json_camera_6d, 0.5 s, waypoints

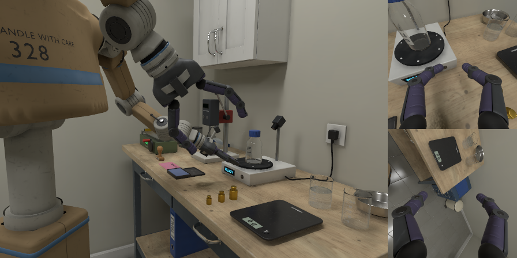R 40 1 495, 59 69 42, 80 -59 -14, 99, tips 0 -58 146, 0 57 147. L 154 125 1028, 85 49 20, 14 15 -98, 37, tips 0 28 146, 0 -26 146. Camera 380, 1 -99 -15
{"right": {"position": [0.040, 0.001, 0.495], "rotation": [-0.147, -0.418, 0.896, 0.795, -0.589, -0.144], "gripper": 0.099, "thumb": [0.000, -0.058, 0.146], "index": [0.000, 0.057, 0.147]}, "left": {"position": [0.154, 0.125, 1.028], "rotation": [0.508, -0.860, -0.053, 0.145, 0.146, -0.979], "gripper": 0.037, "thumb": [0.000, 0.028, 0.146], "index": [0.000, -0.026, 0.146]}}

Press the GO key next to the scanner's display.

{"right": {"position": [0.041, 0.001, 0.495], "rotation": [-0.147, -0.418, 0.896, 0.795, -0.589, -0.145], "gripper": 0.100, "thumb": [0.000, -0.059, 0.146], "index": [0.000, 0.058, 0.147]}, "left": {"position": [0.151, 0.178, 1.020], "rotation": [0.605, -0.796, 0.003, 0.195, 0.145, -0.970], "gripper": 0.027, "thumb": [0.000, 0.024, 0.146], "index": [0.000, -0.023, 0.146]}}
